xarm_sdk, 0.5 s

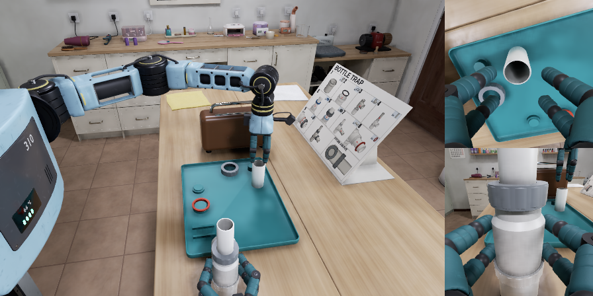R 452 -81 90, -2 100 0, 100 2 -1, 46, tips 19 -32 130, 19 31 131, -19 31 131, -19 -32 131. L 605 254 131, 0 -1 -100, -25 -97 0, 46, tips 18 31 131, 19 -31 131, -19 -30 131, -19 31 131. Base. Camera 398 -419 608, 12 83 -55, 99 -15 -1
right.set_servo_cartesian([451.7, -80.8, 90.4, -86.4, -89.7, -2.4])
right.set_gripper_position(353)
right.move_thumb(18.8, -31.7, 130.3)
right.move_index(18.6, 30.9, 130.8)
right.move_middle(-18.6, 30.9, 131.0)
right.move_ring(-18.6, -31.8, 130.9)
left.set_servo_cartesian([604.9, 253.9, 131.4, 179.7, -0.2, -14.6])
left.set_gripper_position(350)
left.move_thumb(18.4, 31.1, 130.5)
left.move_index(18.6, -31.0, 131.5)
left.move_middle(-18.6, -30.5, 130.7)
left.move_ring(-18.6, 31.2, 131.4)
base.move(0.0, 0.0, 0.0)

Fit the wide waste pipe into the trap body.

right.set_servo_cartesian([451.9, -80.5, 90.6, -73.6, -89.7, -15.1])
right.set_gripper_position(242)
right.move_thumb(18.8, -8.1, 123.1)
right.move_index(18.6, -3.3, 117.2)
right.move_middle(-18.6, -3.3, 117.4)
right.move_ring(-18.6, 3.0, 118.0)
left.set_servo_cartesian([608.5, 254.5, 67.1, 179.7, -0.1, -14.6])
left.set_gripper_position(319)
left.move_thumb(18.4, 29.4, 131.7)
left.move_index(18.6, -28.6, 131.1)
left.move_middle(-18.6, -28.8, 130.8)
left.move_ring(-18.6, 28.7, 131.1)
base.move(0.1, -0.1, 0.0)
